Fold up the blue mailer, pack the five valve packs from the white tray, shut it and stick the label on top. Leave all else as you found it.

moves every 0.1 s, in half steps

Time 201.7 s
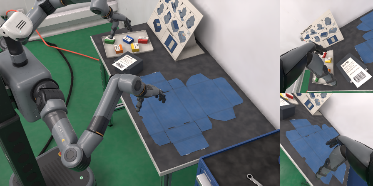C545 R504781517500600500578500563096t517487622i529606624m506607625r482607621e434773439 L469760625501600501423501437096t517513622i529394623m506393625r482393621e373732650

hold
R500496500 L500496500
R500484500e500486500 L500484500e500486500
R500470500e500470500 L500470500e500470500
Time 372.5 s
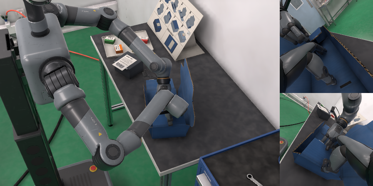C545 R526796507500600502496498600017t517523607i526570609m506544575r487540567e469740418 L520812535501600496493504600096t517510622i529395624m506392625r482393621e455726604

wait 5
Lt501498500
hold
Ri500503501
Lt501497501
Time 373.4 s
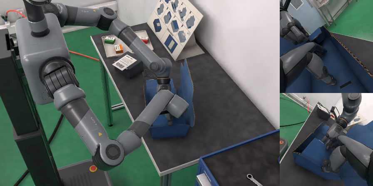C545 R526796507500600502495498600017t517523607i526570609m506544575r487540567e470740418 L520812535501600496493504600096t517511622i529395624m506393625r482393621e455726604

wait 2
Ri500503502 Lm500501500
R502504501t500495500i501507501
R505502491491500500500t500493501i501511502
R506498483485500499500t500496500i501509501
R504494484485500499500t500494502i501512503 Lt500497500
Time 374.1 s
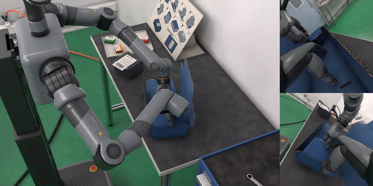C545 R527795505501600496495504600026t517518608i527578609m506544575r487540567e470739418 L520812535501600496493504600096t517511622i529395624m506393624r482393621e455726604

R503494486485500499500t500496500i501508501
R504498488487500500500t500491508i501513508
R503500490491500500500t500496503i500506504 Lt501497501
R504504488t500493509i501510510
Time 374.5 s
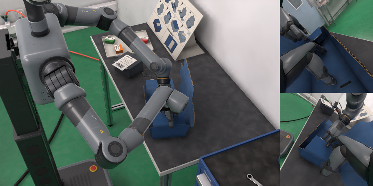C545 R527793502501599488496513599039t517511613i528588615m506544575r487540567e472737418 L520812535501600496493504600096t517510621i529395624m506392624r482393621e455726604

R505510487497500501500t500497504i500506506 Lm500502501
R503512486t500493508i500508509
R503518486t500498504i500503505
R503522486t500493505i500505504 L499516502
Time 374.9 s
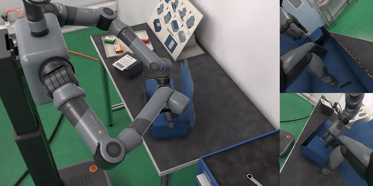C545 R527792499501599489495511599047t517505621i528593625m506544575r487540567e471736416 L520812535501600496493504600096t517510622i529395624m506393624r482393621e455726604

R505528487t500489503i501509501 L499516502
Rt500484500
Rt500488498i501510497
Ri501508497
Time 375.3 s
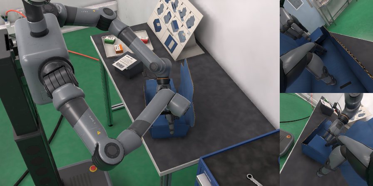C545 R528793497501599490495510599064t517490623i528599626m506544575r487540567e470735416 L520812534501600496493504600096t517511622i529395624m506393625r482393621e455726604

Ri501509496
Ri501510496
Ri501512495 Lm500501501
R500516500i501513495
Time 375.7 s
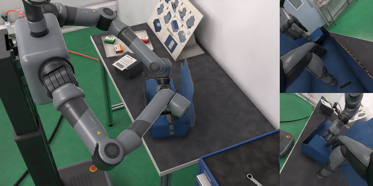C545 R528793497501599490495510599067t516488622i528600626m506544575r487540567e470735416 L520812534501600496493504600096t517511622i529395624m506393625r482393621e455726604

R501506503i501514494
R500498504
R500490504i501511495 Lm500500501
R503484504 Lt502497500
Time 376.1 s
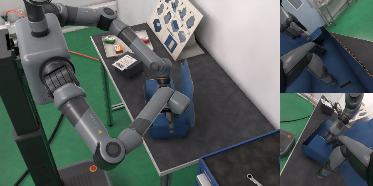C545 R528791497501599487495513599072t516488622i529609622m506544575r487540567e471735415 L520812535501600496493504600096t517510622i529395624m506393625r482393621e454726604

R503484504
R504490502i500504498 L497514501t502497500m500501500
Ri500503498 Lt502497501
Ri500502499
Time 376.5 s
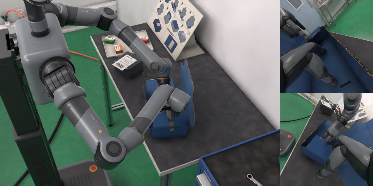C545 R528789498501599486495514599072t516488622i529609622m506544575r487540567e472734415 L520812535501600496493504600096t517511621i529395624m506392625r482393621e454726604

Ri500501499 Lm500502500
hold
R502502501i500501499
Ri500501499 L498514504t501496501
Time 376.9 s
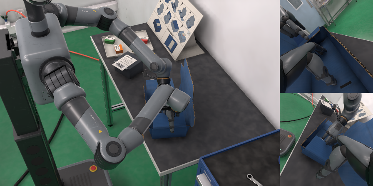C545 R528789498501599487495513599071t516488622i529606623m506544575r487540567e472734415 L520812535501600496493504600096t517511622i529395624m506393624r482393621e455726604

R498504499502506501500 Lm500501501
R493504496502514501500i500502499
R488506489504522500500
R483508485507528499500
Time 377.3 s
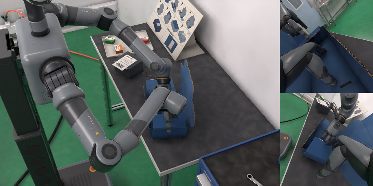C545 R525789496499599490508510599070t516488622i529605624m506544575r487540567e468734413 L520812535501600496493504600096t518510622i529395624m506393625r482393621e455726604

R480508486509534500500
R480508487509536500500
R479508494508536497500
R477508497508536497500
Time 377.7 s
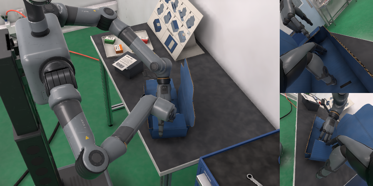C545 R521790494499600497535504594070t516488622i529605624m506544575r487540567e458733406 L520812535501600496493504600096t518510622i529395624m506393625r482393621e455726604

R478506500508536497500
R479508503507536495500
R479508505508536493500i500504498
R479510505510536494500
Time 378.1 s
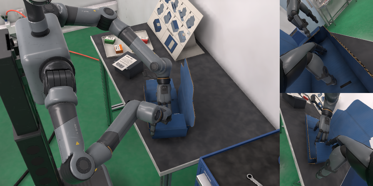C545 R516791495503600503559496581070t516488622i529605624m506544575r487540567e446738404 L520812535501600496493504600096t518510622i529395624m506393625r482393621e455726604

R483510507511536492500
R486510511509536491500 Lm500502501
R489510512507538490500
R491508513507538490500
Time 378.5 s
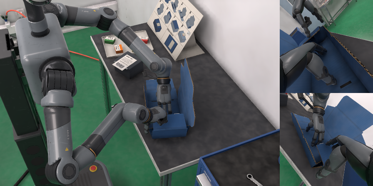C545 R513793497511599509578486560070t516488622i529605624m506544575r487540567e430750410 L520812535501600496493504600096t518510622i529395624m506393625r482393621e455726604

R493510514508536488500 Lt500497501
R496512516506536488500i500505498
R502512519504534488500
R508512520503532490500
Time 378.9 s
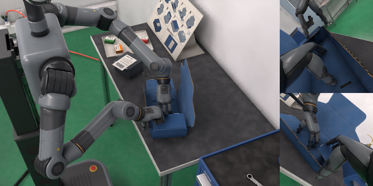C545 R512794501522597509590476537071t516488622i529606623m506544575r487540567e416762424 L520812535501600496493504600096t517511622i529395624m506393625r482393621e454726604

R513510518502530492500
R520506514501526494500
R524504510500516496500i500502499 Lm500501500
R523504507500508500500
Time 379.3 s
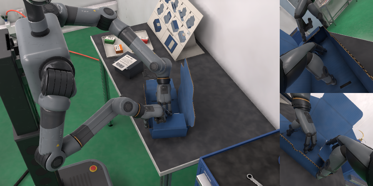C545 R516795503528596506593472522071t516487621i529606623m506544575r487540567e412768437 L520812535501600496493504600096t517510622i529395624m506393625r482393621e455726604

R522502505500504500500
R519504503t501500500i500502499
R513502502
R506502501
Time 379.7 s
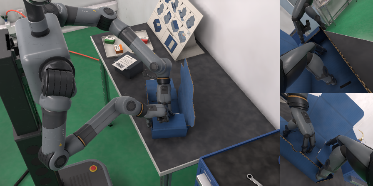C545 R519795503528596506593471521071t517486621i529604624m506544575r487540567e414769439 L520812535501600496493504600096t517510622i529395624m506393624r482393621e455726604

hold
Lt501498500
Rt501501500
hold
Rt501502500i501505498 Lt501497501m500502501
Rt500503501
R502498501498500508500t500504501
R502494501496500516500t500505502
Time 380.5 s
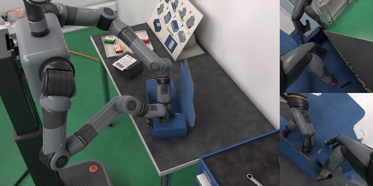C545 R518795503524597505594475521070t518489622i529607623m506544575r487540567e415769439 L520812535501600496493504600096t517511622i529395624m506393625r482393621e455726604

R504490500495498522500t500505501i500503498
R504486500493498528500
R505484498491494531500t500502500
R506486496492488529500t499498500
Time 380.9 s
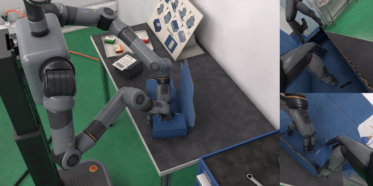C545 R518792503505600501597495525066t518493622i529607623m506544575r487540567e426771440 L520812535501600496493504600096t517511622i529395624m506393625r482393621e455726604

R510490494493480523500t499495499 Lt500497500
R512494490493472514500
R513496488493468505500i500503498
R514500487493464501500 Lt500497501
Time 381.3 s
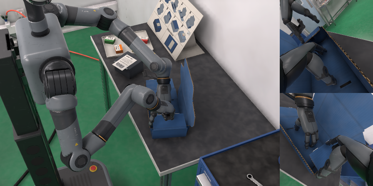C545 R520790501497600495589505545071t517488622i529606623m506544575r487540567e435769437 L520812535501600496493504600096t517510621i529395624m506392625r482393621e455726604

R515502488494462499500t500499500i500504498
R515502488495464497500
R515502488494464495500
R516502490494462495500
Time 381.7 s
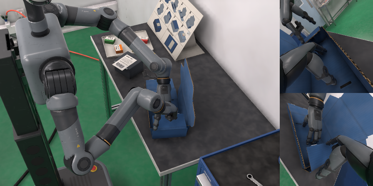C545 R523790498502599490573505568072t517487622i529607623m506544575r487540567e440765430 L520812535501600496493504600096t517511622i529395624m506393625r482393621e455726604

R515502492494464495500
R517500493495464493500
R517500493496462494500
R517500493497464496500i500504497
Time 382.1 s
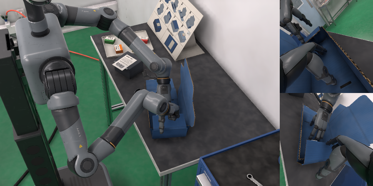C545 R526790496510599488551505586072t517487622i529607623m506544575r487540567e444761425 L520812535501600496493504600096t517511622i529395624m506393625r482393621e455726604

R519498494497466496500
R518500496497466496500
R514502498499472497500
R513502500500478500500i500504497 Lm500502500
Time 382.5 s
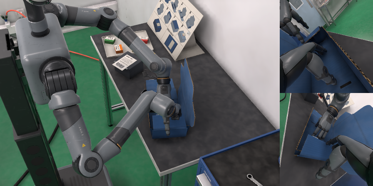C545 R529790496515598490530505595072t517487622i529607623m506544575r487540567e450756421 L520812535501600496493504600096t517510622i529395624m506393625r482393621e455726604

R509502500500486500500
hold
hold
Ri500498501 Lm500502501
Rm500500506r500499502
